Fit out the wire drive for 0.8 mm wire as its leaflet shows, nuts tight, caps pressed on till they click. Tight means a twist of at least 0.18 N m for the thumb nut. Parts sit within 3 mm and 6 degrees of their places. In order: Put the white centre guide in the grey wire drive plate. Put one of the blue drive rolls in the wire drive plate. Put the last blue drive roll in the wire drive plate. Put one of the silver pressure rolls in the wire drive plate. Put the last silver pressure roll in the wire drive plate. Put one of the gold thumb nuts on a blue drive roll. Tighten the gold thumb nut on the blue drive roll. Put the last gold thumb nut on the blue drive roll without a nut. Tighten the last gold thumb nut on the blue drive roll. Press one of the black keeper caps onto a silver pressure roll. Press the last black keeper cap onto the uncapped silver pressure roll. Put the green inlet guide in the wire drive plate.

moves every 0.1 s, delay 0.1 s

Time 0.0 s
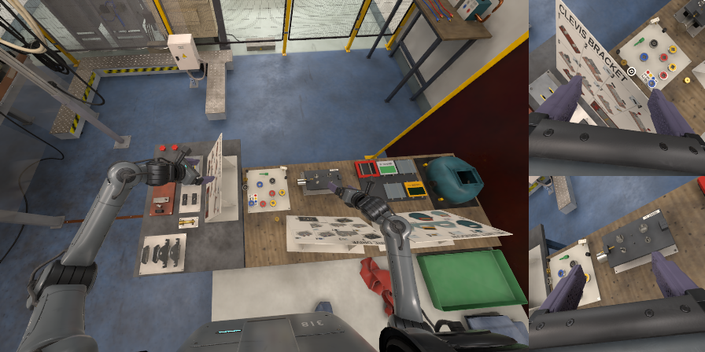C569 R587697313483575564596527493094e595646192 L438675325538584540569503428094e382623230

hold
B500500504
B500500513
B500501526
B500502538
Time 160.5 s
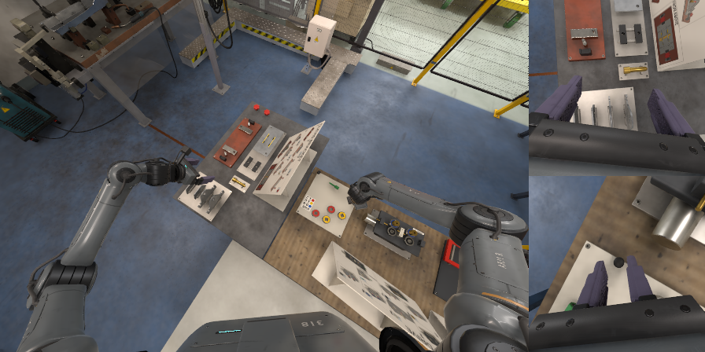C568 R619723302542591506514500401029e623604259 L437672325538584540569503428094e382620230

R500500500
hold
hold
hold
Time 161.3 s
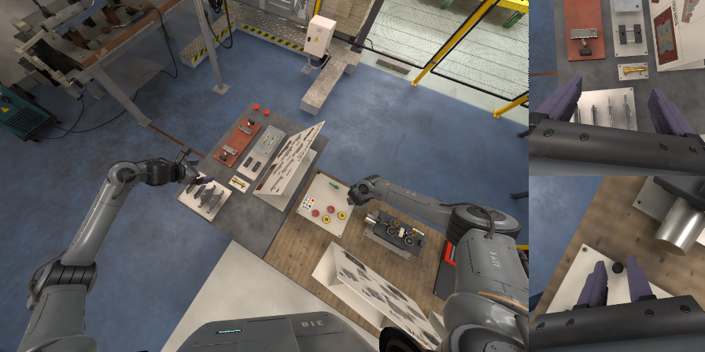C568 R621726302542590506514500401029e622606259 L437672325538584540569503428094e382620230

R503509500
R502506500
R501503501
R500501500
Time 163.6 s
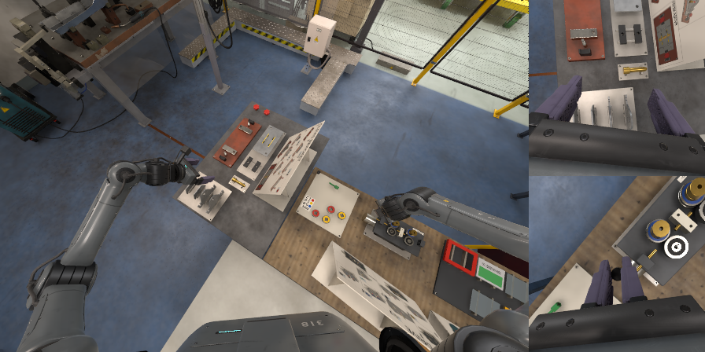C568 R637700286539591515536500407017e643582238 L437672325538583540569503428094e382620230

R534487465500489500500
R534490465500489500500
R534495464501490500500
R535501464501491500500
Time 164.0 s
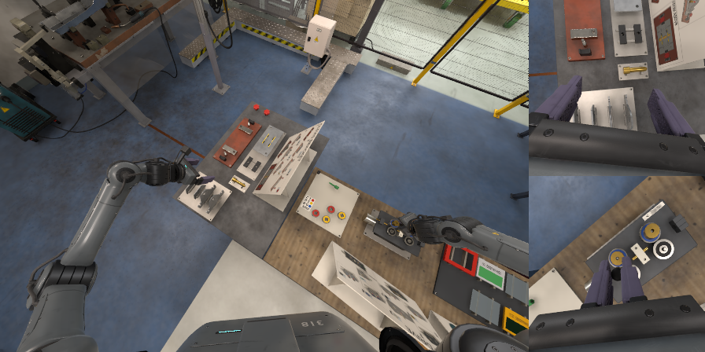C568 R654695269535591522553500415017e648566216 L437672325538583540569503428094e382620230

R532511467501491500500
R527519472501492499500
R516522483500495499500
R506521494500498500500
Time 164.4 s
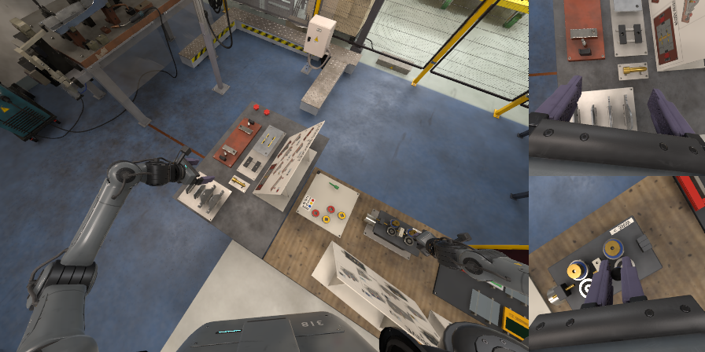C568 R666702257533591526562500421017e649565215 L437672325538584540569503428094e382620230

R501513500500499500500
R500504500
hold
hold
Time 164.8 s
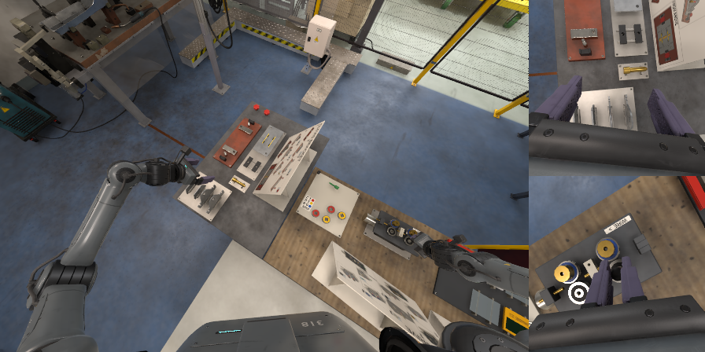C568 R666705256533591527563500422017e648568217 L437672325538584540569503428094e382620230

R500503499
R500506499
R500507500
R500507501
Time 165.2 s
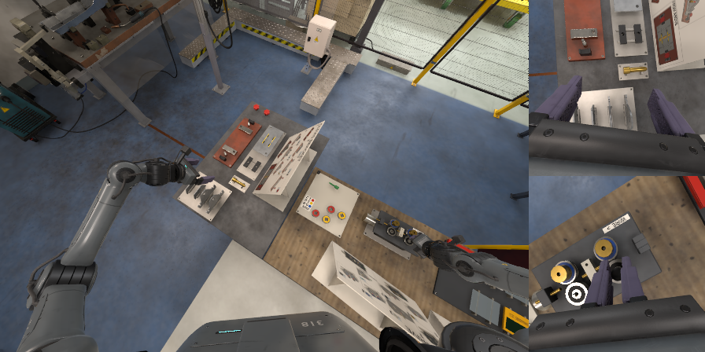C568 R666707256533591527563500422017e648570218 L437672325538584540569503428094e382620230

R500506500
R500505500
R500505500
R500506500
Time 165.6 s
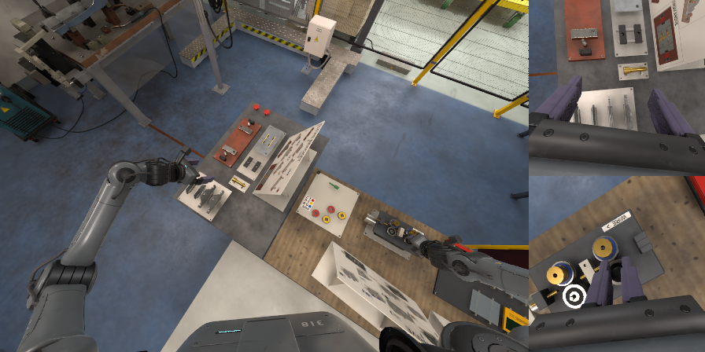C568 R666710256533591527563500422017e648572220 L437672325538584540569503428094e382620230

R500506500
R500506500
R500506499
hold
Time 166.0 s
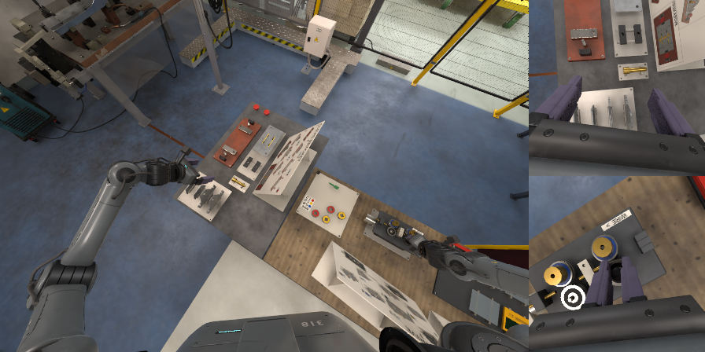C568 R666711256533590527562500422017e648573220 L437672325538583540569503428094e381620230

hold
R500504499
R500501500
hold
R500500500
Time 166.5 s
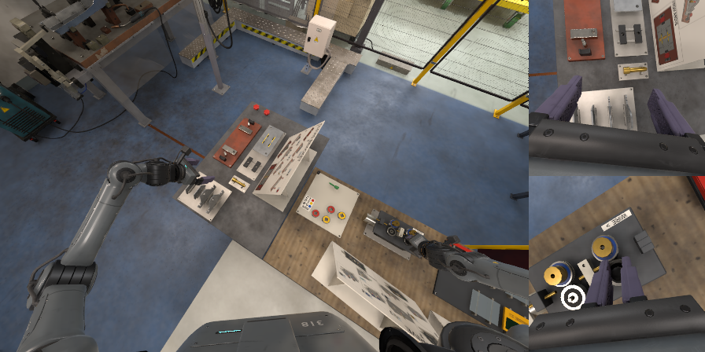C568 R666711256533590527563500422017e648573220 L437672325538584540569503428094e382620230

hold
hold
R500500500500500500515
R500500500500500500509
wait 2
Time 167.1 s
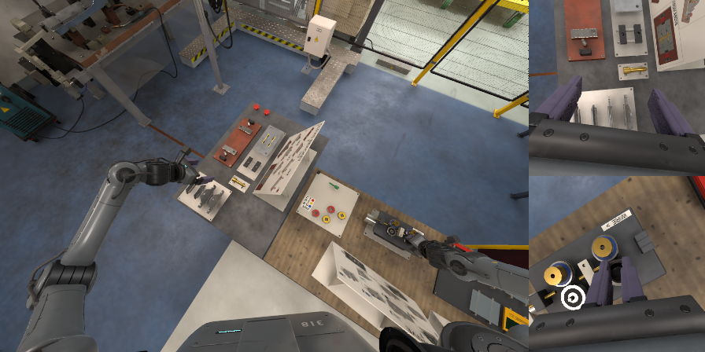C568 R666711256533590527563500422028e648573220 L437672325538584540569503428094e382620230

hold
R500500500
hold
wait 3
R499490499
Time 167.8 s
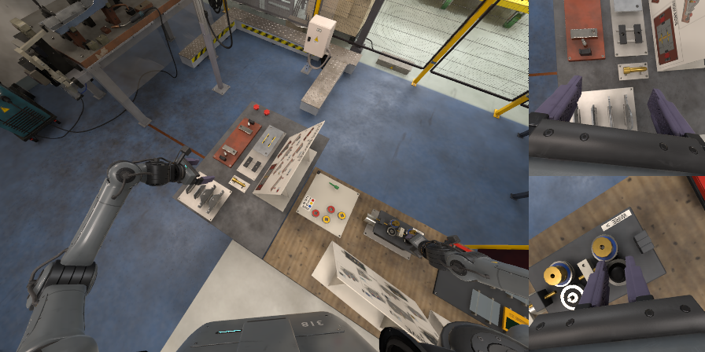C568 R666711256533590527563500422026e648573220 L437672325538584540569503428094e382620230

R496479501500499500504
R487475511499496500500
R475476523499493501500
R466482532499490501500
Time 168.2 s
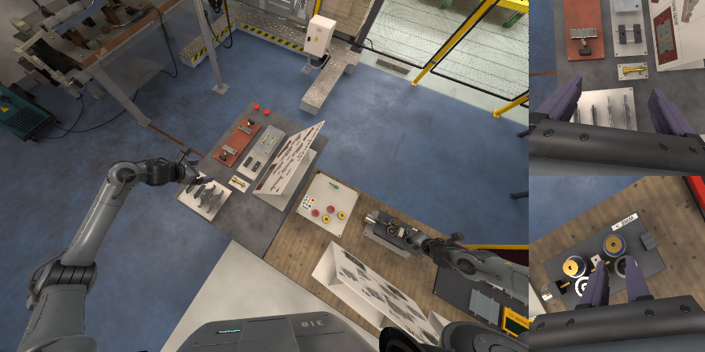C568 R660700261531591528567500426028e648565215 L437672325538584540569503428094e381620230

R463490535499489501500
R461495537499489502500
R461497537499488501500
R461499537499488501500
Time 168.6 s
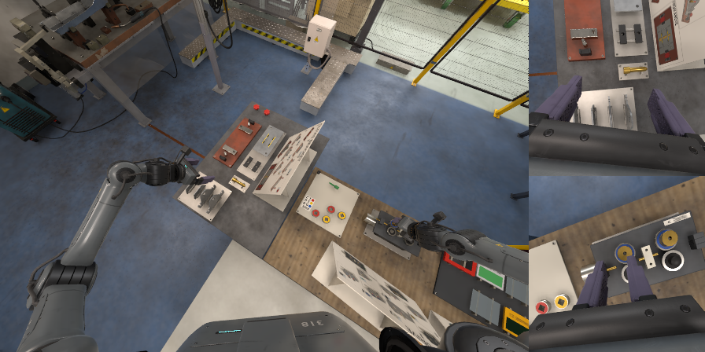C568 R643697277524592531579500439030e648568219 L437672325538584540569503428094e382620230

R460501537499487501500
R461502538500487501500
R461504538500487501500e494517526
R461505537500486500500
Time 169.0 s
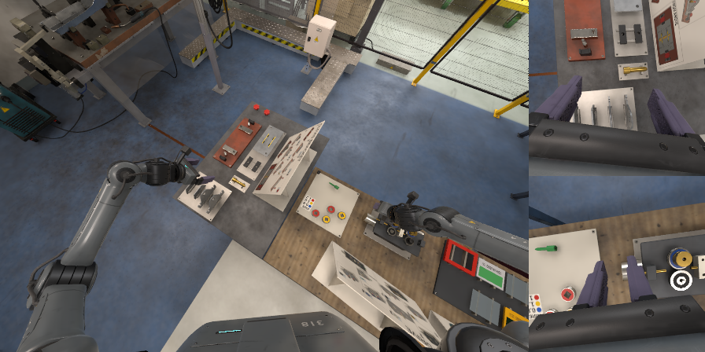C568 R625698294516592535590501456030e646576229 L437672325538584540569503428094e382620230

R462505538501486500500
R462507536501487501500
R462507537501487500500
R462509538501487500500
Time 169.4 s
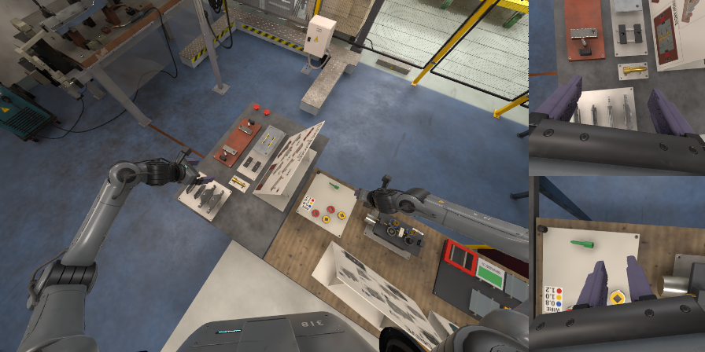C568 R608701311509592539597501476030e641585242 L437673325538584540569503428094e382620230

R462511538501487500500e480517533
R464512537502487500500e478516533
R464513537503488500500
R466517536502489499500
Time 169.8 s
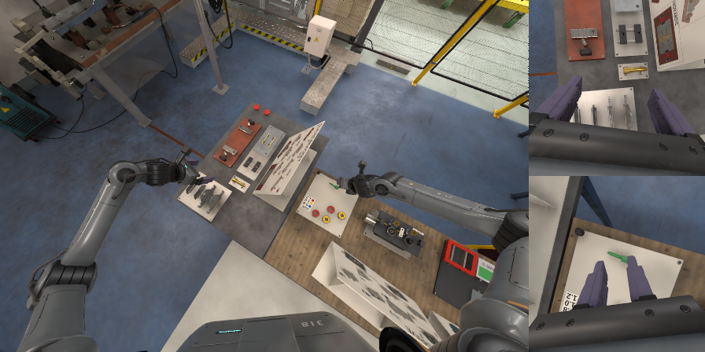C568 R592707328501591542600501496030e631593256 L437672325538584540569503428094e382621230

R467520536502489499500
R470524534503490500500
R476528529502491500500
R486527520501494499500
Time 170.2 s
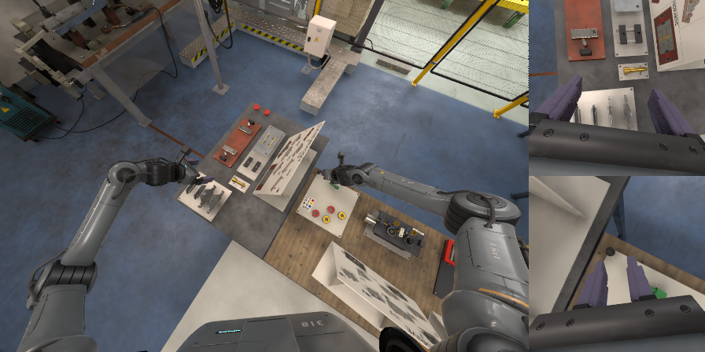C568 R578717343494590544599501512030e616603268 L437672325538584540569503428094e382620230

R495521512501497500500
R500512505501499500500
hold
hold
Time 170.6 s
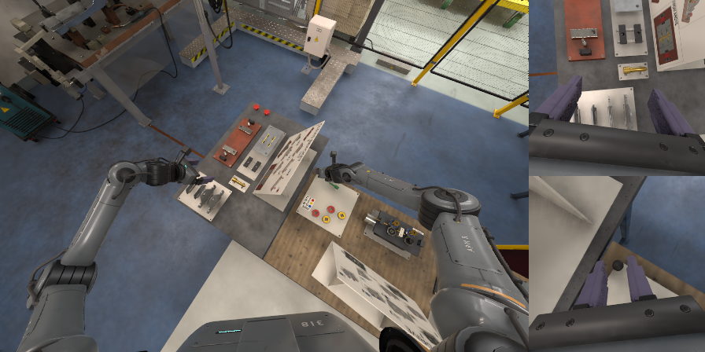C568 R577723346494589545599500514030e610607270 L437672325538584540569503428094e382620230

hold
hold
hold
R501500500
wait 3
R500506501
R499511503
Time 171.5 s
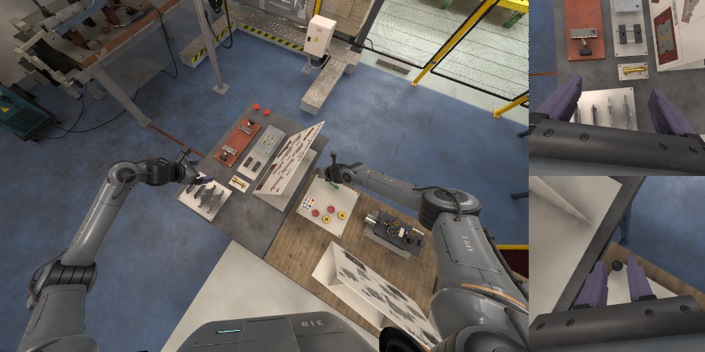C568 R577723346494589545599500514030e610608270 L437672325538584540569503428094e382620230

R498513504
R499512505
R499509503
R500506502
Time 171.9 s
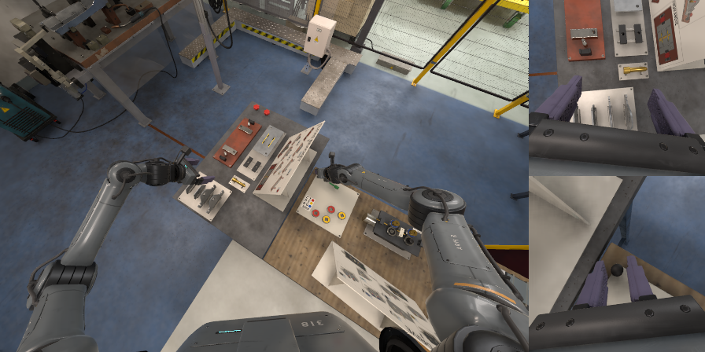C568 R577729348494589545599500514030e605611271 L437672325538584540569503428094e382620230

hold
hold
R500500500500500500470
hold
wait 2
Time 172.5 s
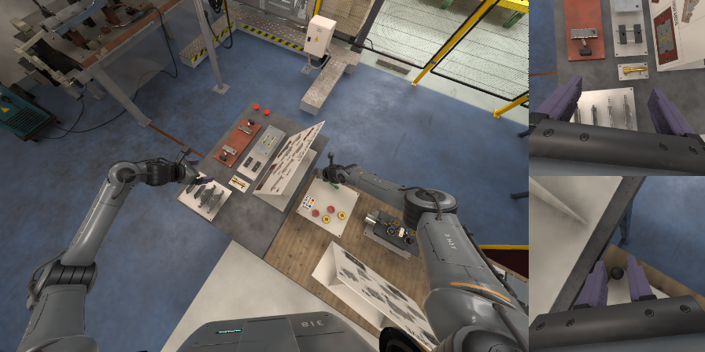C568 R576730349494589545599500514030e604612271 L437672325538584540569503428094e382620230

hold
hold
hold
hold
R500489500
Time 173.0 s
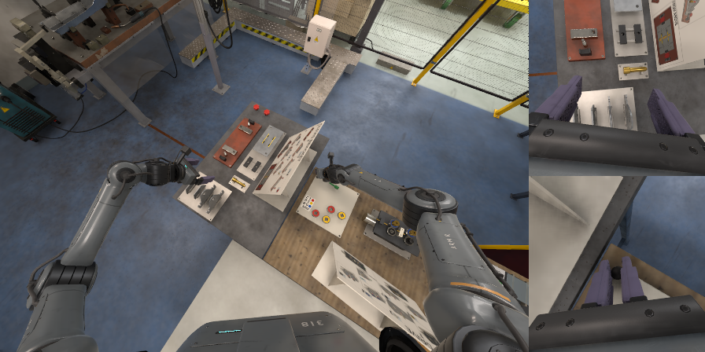C568 R577730349494589545599500514017e604612271 L437672325538584540569503428094e382620230

R502478499500502500500
R509468493499505500500
R514462484498508501500
R522464475497511501500
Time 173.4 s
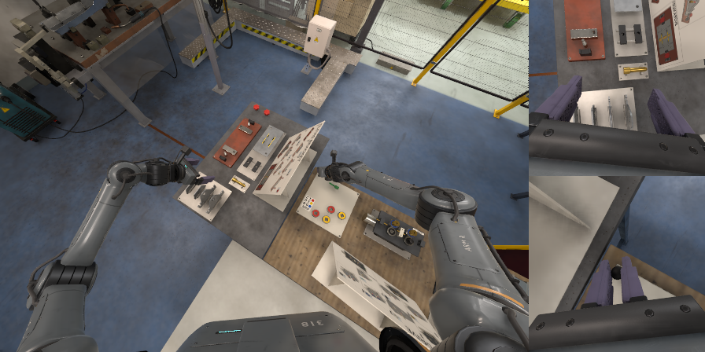C568 R579719346496589545600500509017e616603268 L437672325538583540569503428094e382620230

R527469469497512500500
R530474465498512500500e532476477
R532478463498513501500
R534482462498514500500
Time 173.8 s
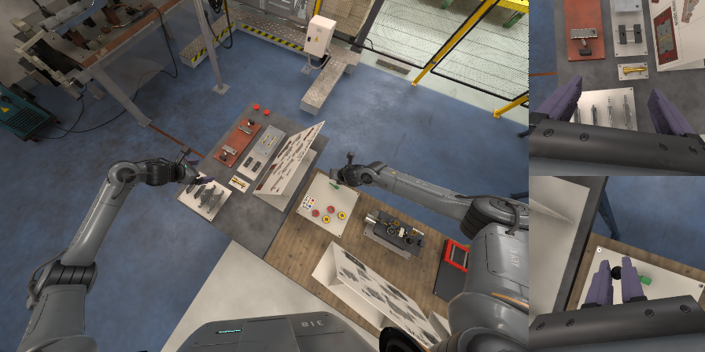C568 R591705332503591542600501491017e630593257 L437672325538583540569503428094e382620230

R535485461498515500500
R535487461498515500500
R535489460499515500500
R535491460499515499500
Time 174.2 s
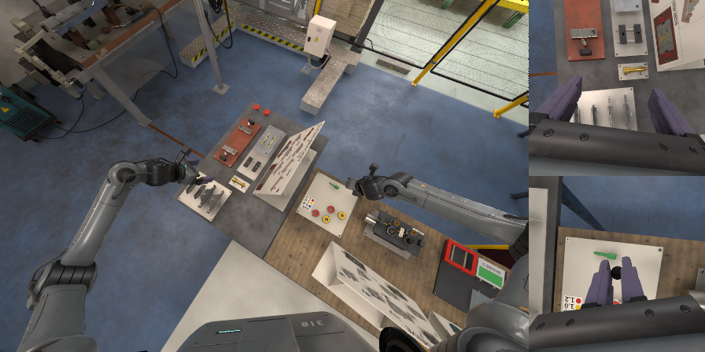C568 R607699315512592538595501468017e640585243 L437672325538583540569503428094e382620230

R536492460500515499500
R535494460500515499500
R535495459500514499500
R535497460501514499500
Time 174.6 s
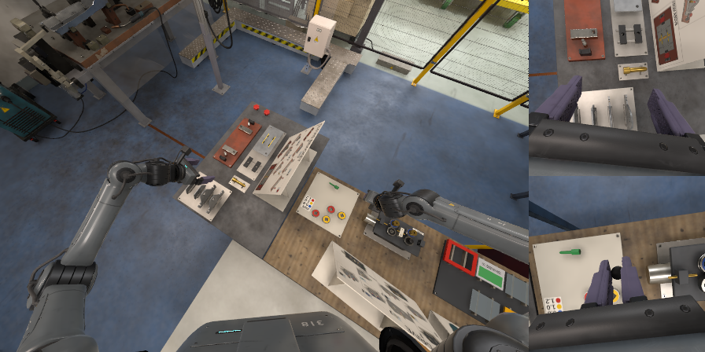C568 R620695299521592534586499449017e645579233 L437672325538583540569503428094e382620230

R536499460501514499500
R536502460501513499500
R535505460502512499500
R533511462502511499500
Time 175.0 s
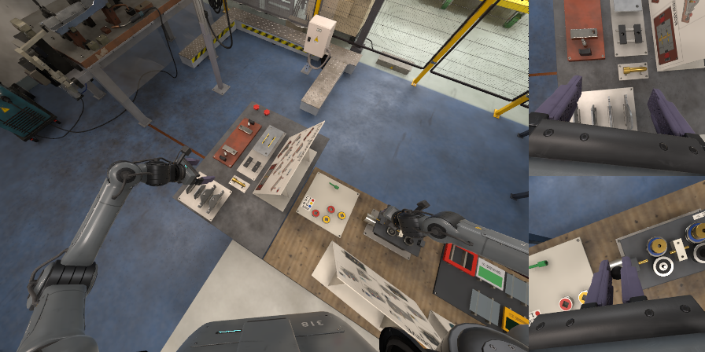C568 R638695279530591530572499431017e648569220 L437672325538583540569503428094e382620230

R529518467502510499500
R518521480501506499500
R507520492501503499500
R501512498
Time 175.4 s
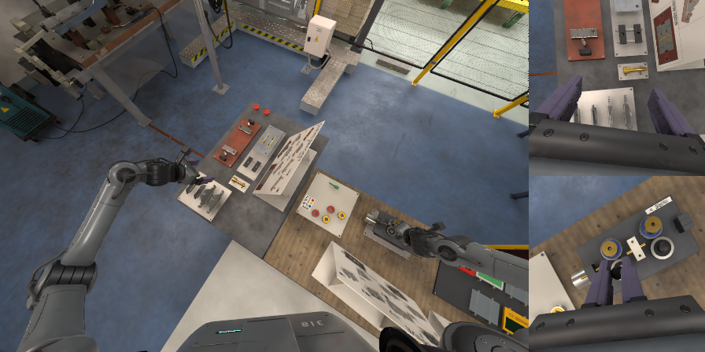C568 R649703267535589528563500422017e648572221 L437672325538584540569503428094e382620230

R500504499
hold
R500500500
hold
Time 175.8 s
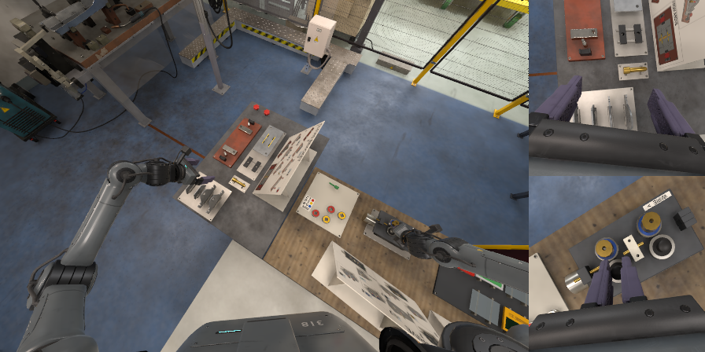C568 R649705266535589528562500422017e648573221 L437672325538584540569503428094e382620230

hold
hold
R499500501
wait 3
R500502500
R500505500
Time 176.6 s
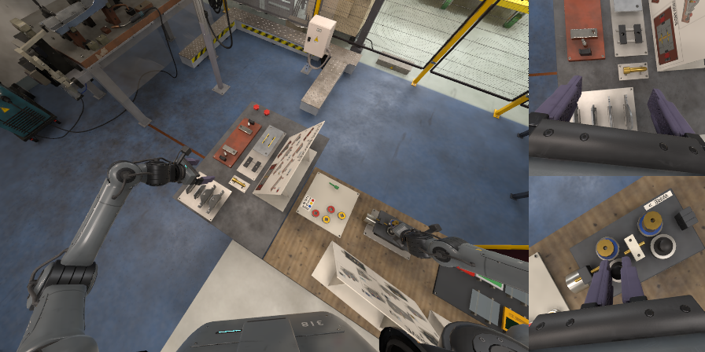C568 R649705267535589528562500422017e648573222 L437672325538584540569503428094e382620230

R500507500
R499507500
R500506500
R500506500
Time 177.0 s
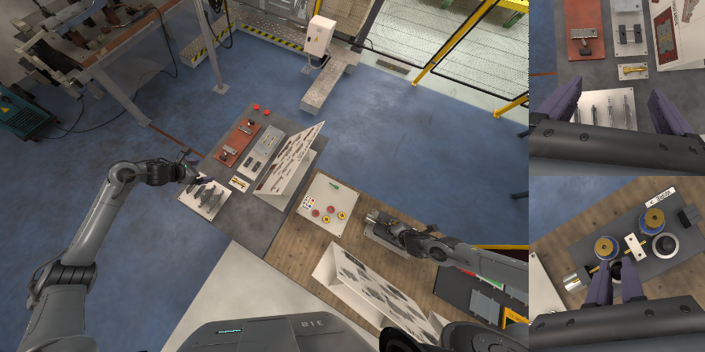C568 R648708267535589528562500422017e647575223 L437672325538584540569503428094e382620230

R500505500
R500505500
R500506500
R500506500
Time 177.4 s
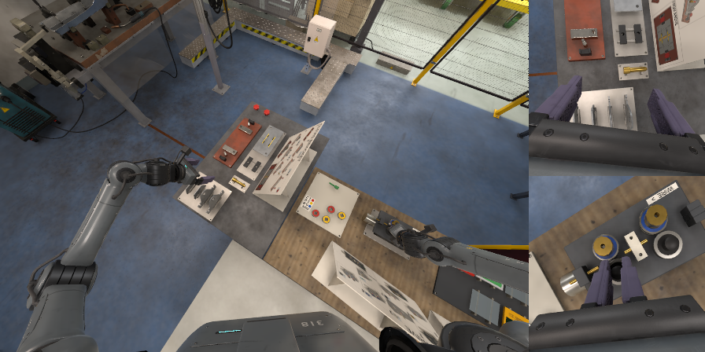C568 R649711267535589529562500422017e647577224 L437672325538584540569503428094e382620230

R500505500
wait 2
R500503500
R500501500
R500500500
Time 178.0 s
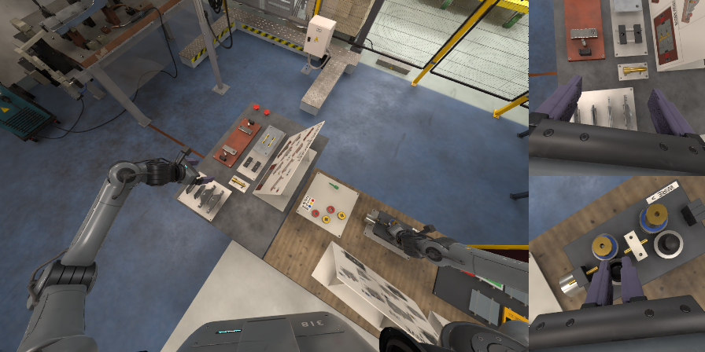C568 R648711267535589529562500422017e647577224 L437673325538584540569503428094e382621230

hold
hold
R500500500500500500515
R500500500500500500509
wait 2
